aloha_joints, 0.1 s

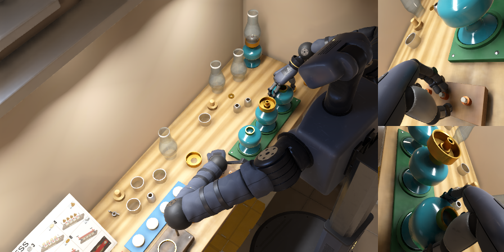R joints 52 72 -82 100 108 -39 -60, 439 -307 112, 1 -1 -100, 37 93 -1, 93, tips 15 -5 124, 24 102 125, 6 102 126, -10 43 56, -22 41 51. L joints 48 54 -97 115 18 -37 50, 395 141 42, 0 0 -100, -75 66 0, 24, tips 15 -26 124, 24 -65 125, 6 -66 125, -10 -40 66, -21 -40 59. Torso joints 857. Base. Camera -246 708 1479, 50 -34 -79, -68 -73 -11
[0.842, 0.941, -1.691, 1.999, 0.310, -0.648, 0.869, 0.25, 0.015, -0.026, 0.124, 0.024, -0.065, 0.125, 0.006, -0.066, 0.125, -0.010, -0.040, 0.066, -0.021, -0.040, 0.059, 0.915, 1.264, -1.439, 1.747, 1.881, -0.680, -1.053, 0.96, 0.015, -0.005, 0.124, 0.024, 0.102, 0.125, 0.006, 0.102, 0.126, -0.010, 0.043, 0.056, -0.022, 0.041, 0.051, 0.857, 0.000, 0.000, 0.000]

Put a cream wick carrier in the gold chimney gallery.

[0.842, 0.941, -1.691, 2.000, 0.310, -0.649, 0.870, 0.18, 0.015, -0.029, 0.124, 0.024, -0.064, 0.125, 0.006, -0.065, 0.125, -0.011, -0.040, 0.066, -0.021, -0.039, 0.059, 0.914, 1.266, -1.438, 1.747, 1.883, -0.680, -1.056, 0.81, 0.016, 0.027, 0.125, 0.023, 0.085, 0.128, 0.006, 0.088, 0.126, -0.010, 0.043, 0.056, -0.021, 0.041, 0.051, 0.857, 0.000, 0.000, 0.000]
